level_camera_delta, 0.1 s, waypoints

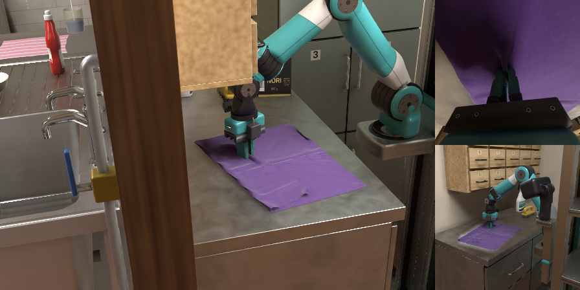R 40 675 1274, 0 100 0, 82 0 58, 8. Camera 690, -2 46 89, 100 5 0

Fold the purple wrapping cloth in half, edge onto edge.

R496500497500499500495
